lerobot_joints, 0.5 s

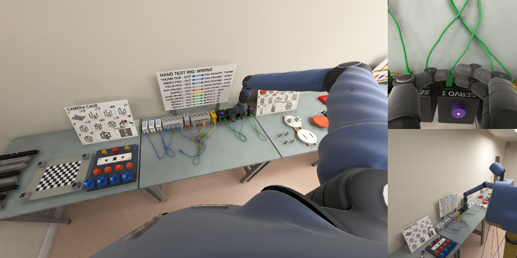R joints 83 52 -114 79 -61 1 28, 786 -532 45, -1 -1 -100, 0 100 -1, 12, tips 0 -18 159, 15 16 160, -15 17 160. Torso joints 871. Base. Head -12 52. Camera 129 -25 880, 60 -12 -79, -21 -98 0
{"j1.pos": 82.9, "j2.pos": 52.2, "j3.pos": -113.6, "j4.pos": 78.6, "j5.pos": -61.0, "j6.pos": 0.8, "j7.pos": 27.7, "grip.pos": 8, "thumb_x.pos": 0.0, "thumb_y.pos": -18.2, "thumb_z.pos": 158.8, "index_x.pos": 15.2, "index_y.pos": 16.3, "index_z.pos": 159.9, "middle_x.pos": -15.2, "middle_y.pos": 16.8, "middle_z.pos": 160.1, "t1.pos": 871.4, "forward.pos": 0.0, "left.pos": 0.0, "turn_left.pos": 0.0, "pan.pos": -11.9, "tilt.pos": 52.0}

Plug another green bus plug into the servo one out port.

{"j1.pos": 84.7, "j2.pos": 53.4, "j3.pos": -114.8, "j4.pos": 81.0, "j5.pos": -60.9, "j6.pos": 0.6, "j7.pos": 28.4, "grip.pos": 8, "thumb_x.pos": 0.0, "thumb_y.pos": -17.3, "thumb_z.pos": 158.0, "index_x.pos": 15.2, "index_y.pos": 16.0, "index_z.pos": 160.0, "middle_x.pos": -15.2, "middle_y.pos": 16.9, "middle_z.pos": 160.1, "t1.pos": 868.8, "forward.pos": 0.2, "left.pos": 0.0, "turn_left.pos": 0.0, "pan.pos": -11.9, "tilt.pos": 52.0}
